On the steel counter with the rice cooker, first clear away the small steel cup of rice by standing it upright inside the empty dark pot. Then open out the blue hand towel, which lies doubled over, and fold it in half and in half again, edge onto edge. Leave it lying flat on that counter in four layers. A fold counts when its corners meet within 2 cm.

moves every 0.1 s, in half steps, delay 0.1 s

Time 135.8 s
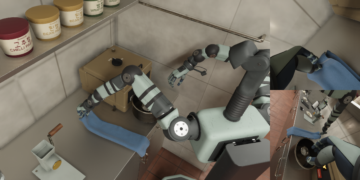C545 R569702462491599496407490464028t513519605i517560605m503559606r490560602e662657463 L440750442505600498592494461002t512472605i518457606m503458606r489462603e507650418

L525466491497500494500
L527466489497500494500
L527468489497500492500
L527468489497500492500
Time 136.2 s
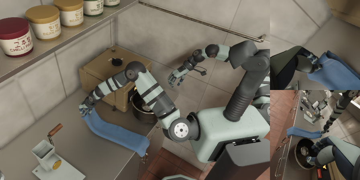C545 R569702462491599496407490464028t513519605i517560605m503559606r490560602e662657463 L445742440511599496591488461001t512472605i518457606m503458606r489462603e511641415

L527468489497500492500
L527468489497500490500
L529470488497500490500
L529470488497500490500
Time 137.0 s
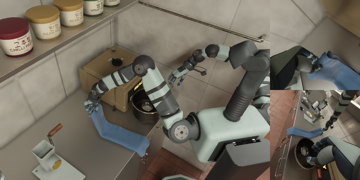C545 R569702462491599496407490464028t513519605i517560605m503559606r490560602e662657463 L456730435523597490589475462001t512472605i518457605m503458606r489462603e518632411

L533474488497500488500
L533476486495500489500
L533478486495500489500
L533480486495500489500
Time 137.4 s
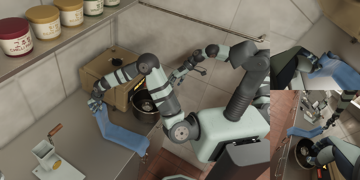C545 R569702462491599496407490464028t513519605i517560605m503559606r490560602e662657463 L463725433531594487587467463001t512472605i518457605m503458606r489462603e522627408

L534482486494500487500
L536484485494500487500
L536488485494500487500
L534492486494500485500
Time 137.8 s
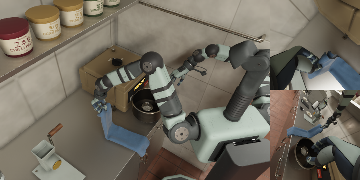C545 R569702462491599496407490464028t513519605i517560605m503559606r490560602e662657463 L470722430539591484583458465001t512472605i518457605m503459606r489462603e525624406

L534494486494500485500
L534494484494500485500
L534496486494500485500
L531496486494500487500
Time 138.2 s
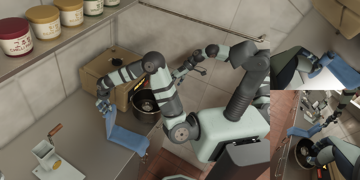C545 R569702462491599496407490464028t513519605i517560605m503559606r490560602e662657463 L478720426550584479578446467001t512472605i518458605m503459606r489462603e526622404

L521498491
hold
L502498500500500498500
hold
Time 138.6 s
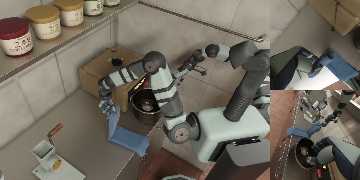C545 R569702462491599496407490464028t513519605i517560605m503559606r490560602e662657463 L481720425554581477575442469001t512472605i518458605m503459606r489462603e526622404

L502498498
hold
hold
L504498498
L503498496
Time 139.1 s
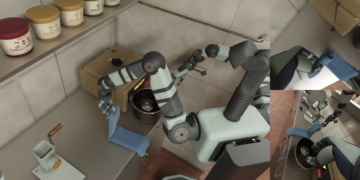C545 R569702462491599496407490464028t513519605i517560605m503559606r490560602e662657463 L481720425555581477574441469001t512472605i518458605m503459606r489462603e526622403

hold
L504498498
hold
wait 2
L511500495498500498500
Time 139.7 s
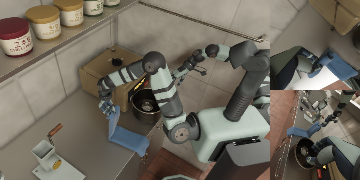C545 R569702462491599496407490464028t513519605i517560605m503559606r490560602e662657463 L482720425555581477574441469001t512472605i518458605m503459606r489462603e526622403

L523502489497498494500
L527504487497498490500
L527506487497498490500
L527508487497498492500
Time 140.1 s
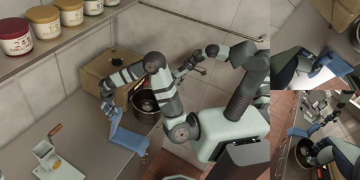C545 R569702462491599496407490464028t513519605i517560605m503559606r490560602e662657463 L486721423559578476572437471001t512472605i518458605m503459606r489462603e526622403

L525508487497498492500
L525508489497498492500
L525508489497498492500
L525510487497500492500
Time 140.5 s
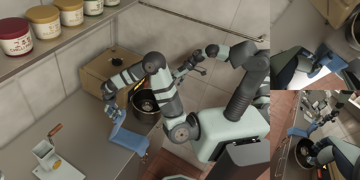C545 R569702462491599496407490464028t513519605i517560605m503559606r490560602e662657463 L491723420563574476568432473001t512472605i518458605m503459606r489462603e526622403

L527510487497500492500e499506510
L525512487497500494500
L523512489497500494500
L523512489497500494500
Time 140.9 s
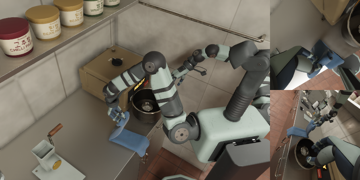C545 R569702462491599496407490464028t513519605i517560605m503559606r490560602e662657463 L496726418567569474564428475001t512472605i518458605m503459606r489462603e526623404

L523514487497498494500
L523516487497498494500
L521516489500500496500
L521516489500500496500
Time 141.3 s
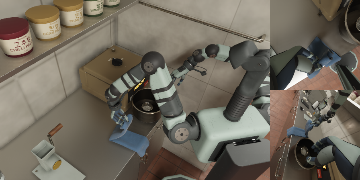C545 R569702462491599496407490464028t513519605i517560605m503559606r490560602e662657463 L500729416570566473562425477001t512472605i518458605m503459606r489462603e525623405

L521516489500500496500
L521518489498500496500
L521518489498500496500
L519518490500500496500
